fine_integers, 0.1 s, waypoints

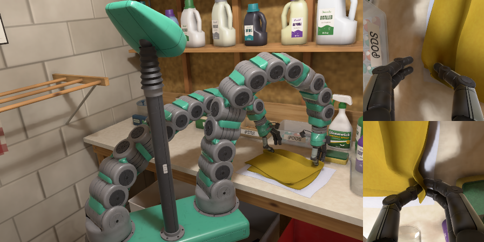R 42 -698 30, 0 -1 -100, 46 -89 1, 0, tips 0 -9 143, 12 7 144, -12 7 144. L 238 -613 47, -10 -42 -90, -48 81 -33, 41, tips 0 29 145, 12 -28 147, -12 -29 146. Camera -921 160 701, 91 -25 -34, -30 -95 -10
4220,-69829,2959,30424,7400,1,0,0,-879,14324,1151,675,14373,-1152,733,14445,23802,-61259,4704,6875,-27945,5889,4069,0,2935,14520,1151,-2838,14679,-1151,-2851,14635

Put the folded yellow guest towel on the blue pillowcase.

4283,-69798,2956,30418,7404,-5,0,0,1477,12777,1152,-1119,13438,-1152,-1154,13474,23821,-60775,8505,6790,-27917,5759,4162,0,2910,14512,1151,-2842,14682,-1152,-2841,14641
